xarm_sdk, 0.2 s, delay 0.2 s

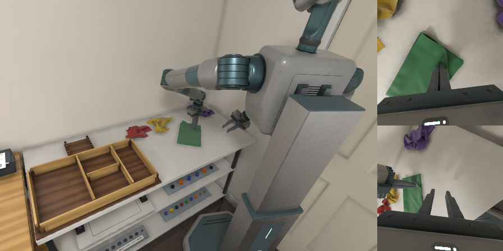R 494 -29 79, 47 33 -82, -43 -72 -54, 34. L 614 161 7, 0 0 -100, 45 -89 0, 2. Base. Camera -566 563 855, 79 -24 -56, -21 -97 12
right.set_servo_cartesian([493.9, -28.8, 79.1, -146.6, -11.4, -38.4])
right.set_gripper_position(227)
left.set_servo_cartesian([614.2, 161.5, 7.5, 180.0, 0.0, 26.9])
left.set_gripper_position(11)
base.move(0.0, 0.0, 0.0)

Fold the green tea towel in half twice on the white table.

right.set_servo_cartesian([493.9, -28.9, 79.1, -146.6, -11.4, -38.4])
left.set_servo_cartesian([614.9, 160.2, 14.6, 180.0, 0.0, 26.9])
left.set_gripper_position(0)
base.move(-0.1, -0.2, 0.0)
